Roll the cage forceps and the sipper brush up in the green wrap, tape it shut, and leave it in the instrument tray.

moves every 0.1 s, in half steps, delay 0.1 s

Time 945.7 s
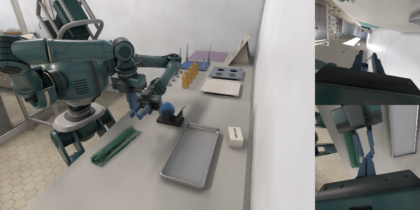C529 R476591411504600509591500459002e401532385 L476601411460512409592500460026e520587533

L505500514
L508500520
L510498523500500500503
L513498523
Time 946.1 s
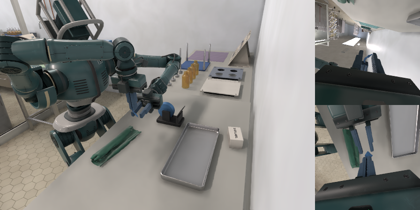C529 R476591411504600509591500459002e401532385 L478601415460512409592500460026e519588538

L514498525
L513496526500502500497
L508496520
L504498510500500500496
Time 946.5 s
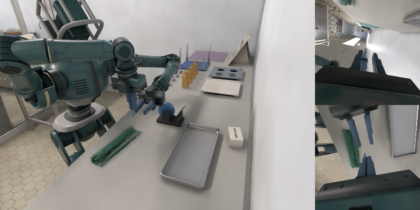C529 R476591411504600509591500459002e401532385 L480600420460512409591500460026e518591544

hold
hold
hold
hold
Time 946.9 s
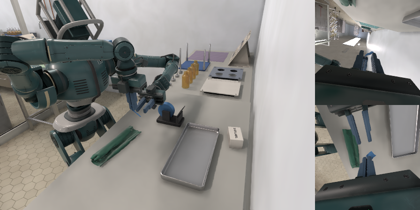C529 R476591411504600509591500459002e401532385 L480600420460512409592500460023e518590544

hold
hold
hold
hold
